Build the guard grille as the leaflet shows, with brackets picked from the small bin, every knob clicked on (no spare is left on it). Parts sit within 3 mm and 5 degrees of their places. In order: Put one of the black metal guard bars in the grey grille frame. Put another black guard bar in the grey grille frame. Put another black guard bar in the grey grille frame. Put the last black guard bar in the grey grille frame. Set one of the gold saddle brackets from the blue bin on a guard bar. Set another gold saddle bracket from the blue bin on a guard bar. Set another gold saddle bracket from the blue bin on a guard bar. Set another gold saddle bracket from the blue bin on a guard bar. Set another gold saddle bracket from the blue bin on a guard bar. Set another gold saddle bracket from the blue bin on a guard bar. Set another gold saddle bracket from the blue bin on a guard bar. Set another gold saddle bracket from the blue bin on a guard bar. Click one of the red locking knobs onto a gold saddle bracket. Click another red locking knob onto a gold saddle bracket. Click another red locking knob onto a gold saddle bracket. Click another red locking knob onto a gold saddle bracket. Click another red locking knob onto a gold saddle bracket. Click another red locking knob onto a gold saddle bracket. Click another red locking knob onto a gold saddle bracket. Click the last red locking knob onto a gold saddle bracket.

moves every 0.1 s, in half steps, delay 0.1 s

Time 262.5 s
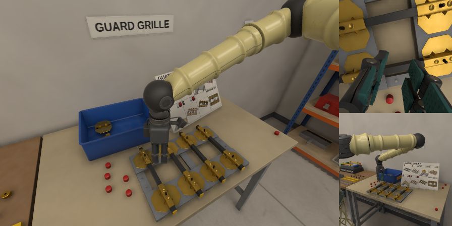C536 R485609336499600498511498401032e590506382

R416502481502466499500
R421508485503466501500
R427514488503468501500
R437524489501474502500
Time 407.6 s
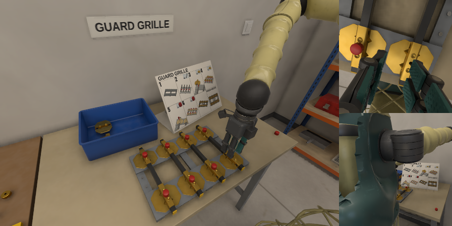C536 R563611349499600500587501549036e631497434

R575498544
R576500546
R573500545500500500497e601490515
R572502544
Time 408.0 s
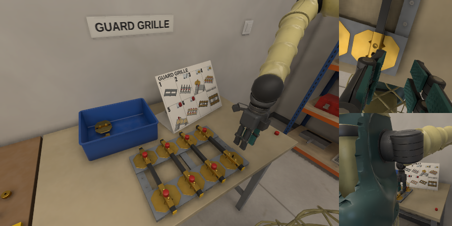C536 R579611359499600500587501549039e652494438

R574504543e599494505
R572502541
R572500541e605494496
R572500544
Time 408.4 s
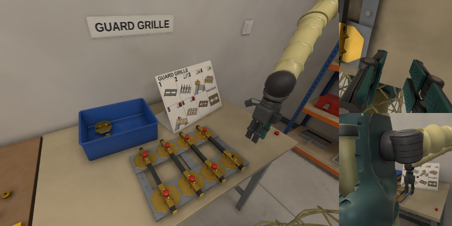C536 R597612369499600500587501549037e675493438

R575504544e613498486
R572504544
R572504544502500499504
R572502544e615500467
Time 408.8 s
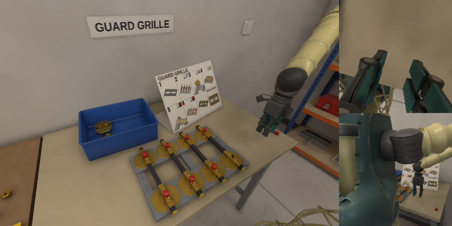C536 R611613378499600499587501549037e700492434

R575502542
R574506540501500497497
R567510537e603516456
R553514530
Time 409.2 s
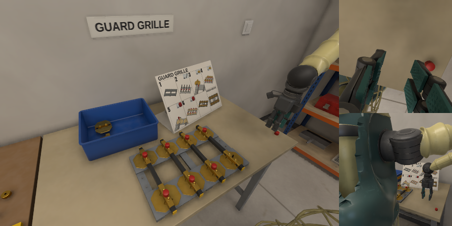C536 R627614387499600500587501549038e726494424

R543518522
R534520519
R527520516
R523518513
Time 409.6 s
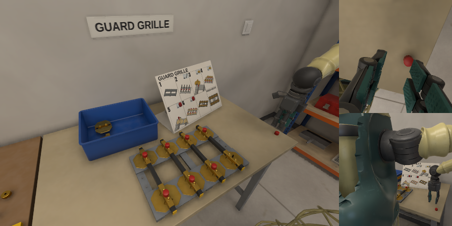C536 R637618392500600500587500549038e736498419

R518514510
R512508507
R505506504
R501502502
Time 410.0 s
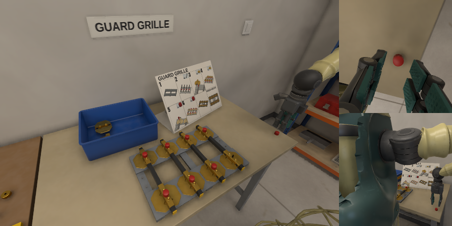C536 R640621394500600500587500549038e740499417

hold
hold
R500502500
R500506500500500500503
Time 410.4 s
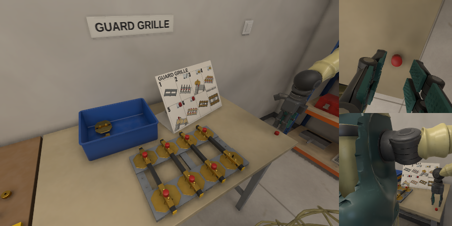C536 R640621394500600500587500549038e740499417

R499512503
R499518503500500500496
R501524502
R503530501500500500495e488512508
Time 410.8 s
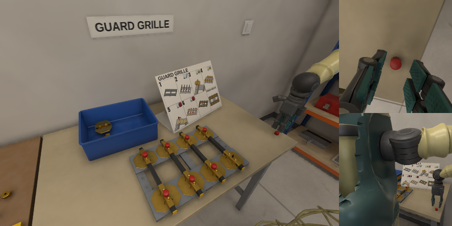C536 R641625395500600500587500549038e737500418

R503530501500500500505
R502524499
R501518497
R499514498
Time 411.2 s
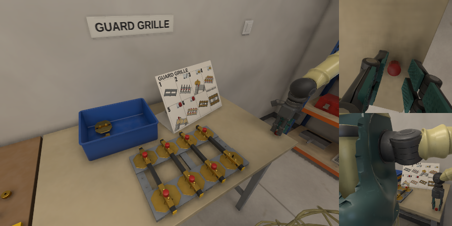C536 R641631395500600500587500549033e734502420

R500510500
R500510500
R498508501
hold
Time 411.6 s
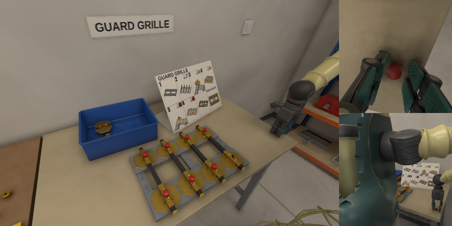C536 R641633395500600500587500549033e733502421

R497500499
R499500498
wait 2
R500500500500500500467
hold
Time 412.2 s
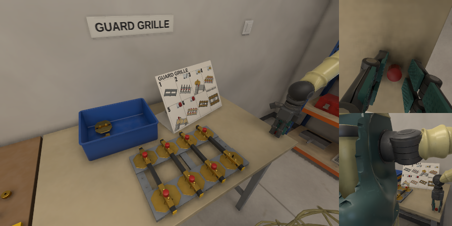C536 R641633395500600500587500549033e732502421

hold
hold
hold
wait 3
R497490499
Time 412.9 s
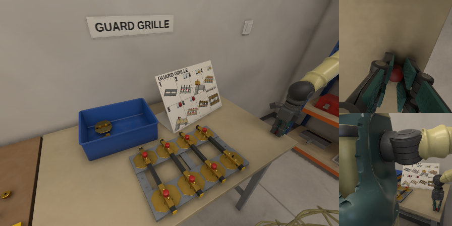C536 R641633395500600500587500549016e732502421

R497480499
R499466498
R499452498e532492479
R490440492
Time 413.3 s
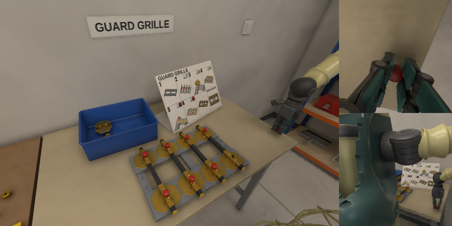C536 R641626395500600500587500549016e737501418

R477438484
R456442474
R441452465e432470538
R432470459
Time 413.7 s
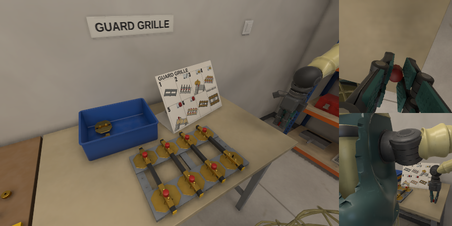C536 R632614390500600500587500549016e730495422

R428488456
R424496454e380488550
R422496453
R420498455
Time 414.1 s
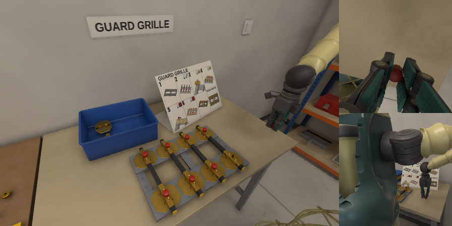C536 R616612380501600500587499549016e704491433

R421500456e381506530
R420502455
R422500453
R422500453e388512509
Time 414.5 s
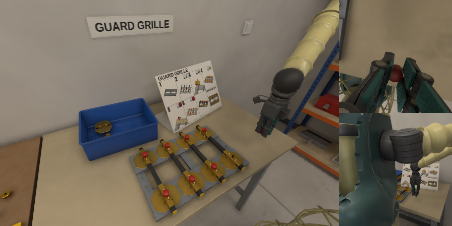C536 R599612370501600500587499549016e676492438

R422498453
R424500454
R424498454e401512495
R426500453
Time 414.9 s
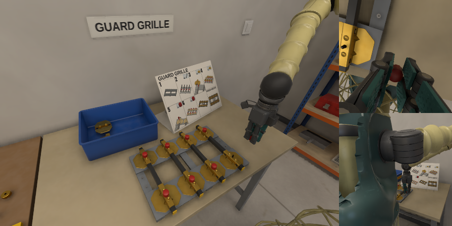C536 R580612359501600500587499549016e652494438

R431504457
R448510467
R463516476
R472520483e468526495
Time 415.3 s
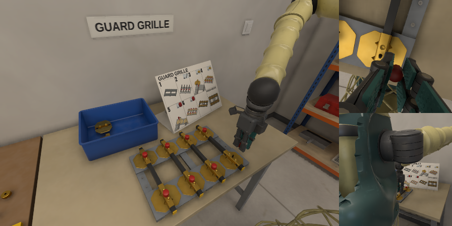C536 R570614353500600500587500549016e635497435

R477520487
R482518490
R486514493
R494512494
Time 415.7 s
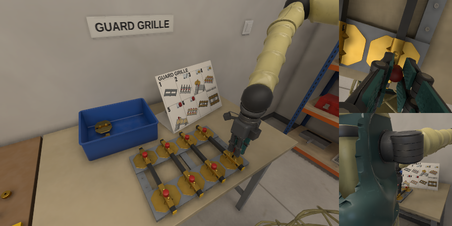C536 R566618351500600500587500549016e630501434

R498510501
R498510501
R497508499
R499508498
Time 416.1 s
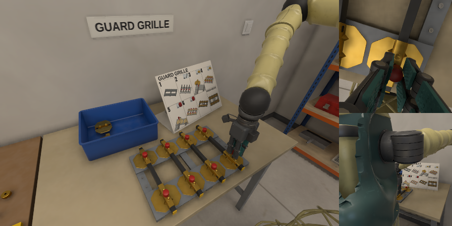C536 R566620351500600500587500549016e629503434

R500506500
hold
R500502500
hold
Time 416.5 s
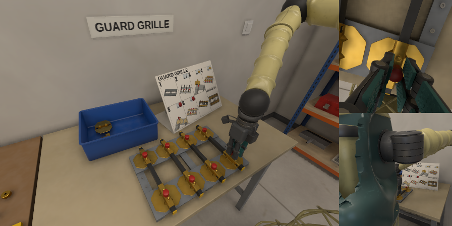C536 R566621351500600500587500549016e629503434

hold
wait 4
R497502499
R497504499
R499506498
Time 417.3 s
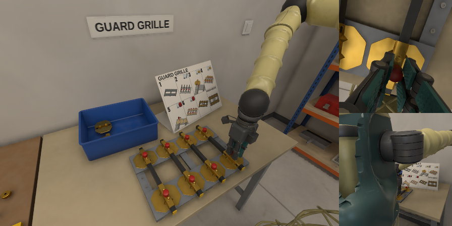C536 R565621351500600500587500549016e628504434

R500506500
R500506500
R500508500
R502508499
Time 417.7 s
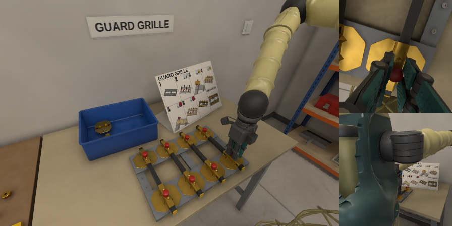C536 R566623351500600500587500549016e628505434

R502508499
R500506500
R499504498
R499504498
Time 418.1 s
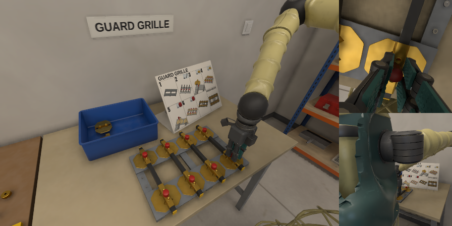C536 R566624351500600500587500549016e628506434

R499506498
R501506497
hold
hold
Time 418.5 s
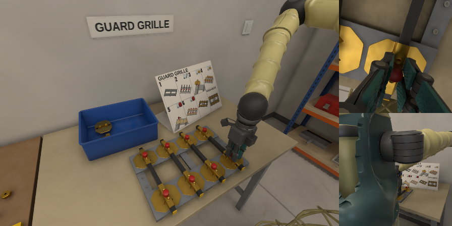C536 R566624351500600500587500549016e628506434

hold
R501504497
R501502497500500500500
R501498497
hold
R501496497
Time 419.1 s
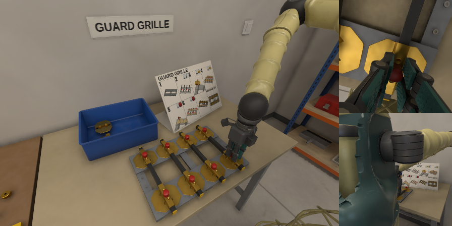C536 R566624351499600500587500549016e628506434

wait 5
R500500500500500500500
hold
hold
hold
